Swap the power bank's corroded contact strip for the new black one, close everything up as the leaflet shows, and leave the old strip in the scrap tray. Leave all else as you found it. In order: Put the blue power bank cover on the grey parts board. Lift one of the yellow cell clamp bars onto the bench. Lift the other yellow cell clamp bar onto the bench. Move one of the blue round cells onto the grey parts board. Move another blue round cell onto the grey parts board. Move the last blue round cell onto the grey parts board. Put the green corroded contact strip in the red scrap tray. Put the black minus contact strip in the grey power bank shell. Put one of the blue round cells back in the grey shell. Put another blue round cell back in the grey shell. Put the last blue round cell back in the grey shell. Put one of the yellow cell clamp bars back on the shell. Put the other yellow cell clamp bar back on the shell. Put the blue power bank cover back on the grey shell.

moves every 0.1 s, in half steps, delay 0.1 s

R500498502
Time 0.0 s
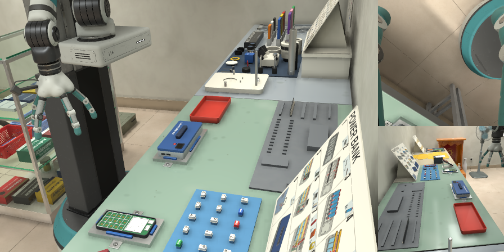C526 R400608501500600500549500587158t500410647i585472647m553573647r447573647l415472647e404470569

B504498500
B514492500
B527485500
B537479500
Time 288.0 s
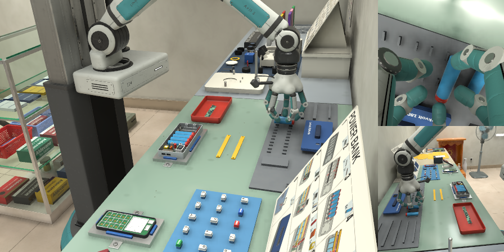C526 R568632535498600495582504557042t500472643i532486646m514519642r476528646l478493642e489512564

R484480501r511490495
R468460501498500502500
R443464495498500504500
R419484489501500506500
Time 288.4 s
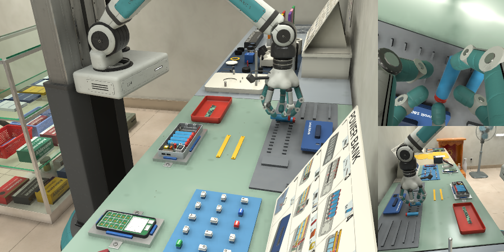C526 R559626534496600495582506557042t500473643i532486646m513519642r476528646l478493641e483506565

R407492488501500506500
R403492492499500506500
R401494496499498506500
R397498495501500506500
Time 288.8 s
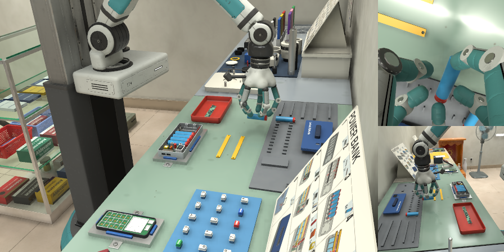C526 R537625532493600494581510557042t500473643i532486646m513519642r476528646l478493641e472496566

R397500495501500506500
R397502497499500506500
R400502498499500506500
R401500494501500506500
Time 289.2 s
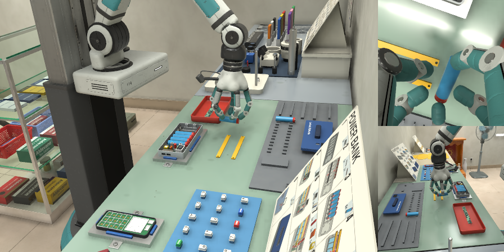C526 R518626532489599493581513557042t500473643i532486646m513519642r476528646l478493641e461490567

R403498492501500506500
R405498492499500506500
R415498495499500506500
R427498496
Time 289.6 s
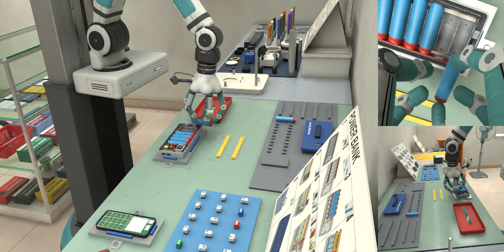C526 R497626530486599493581516557042t500473643i532486646m513519642r476528646l478493641e451485568

R444500497500498504500
R460502499500500504500
R476502502
hold
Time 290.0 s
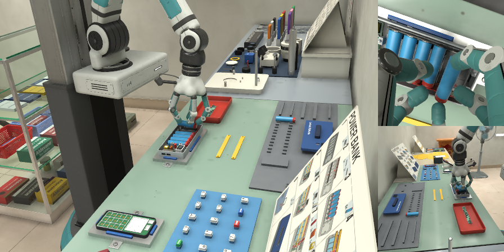C526 R488626530484598493580517557042t500473643i532486646m513519642r476528646l478493641e447484569

R498500500
hold
hold
hold
hold
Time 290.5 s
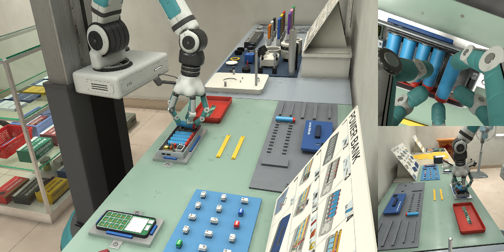C526 R488626530483598493580517557042t500473643i532486646m513519642r476528646l478493641e447484569

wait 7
R498506498
R498514498
R502512498
R506508498
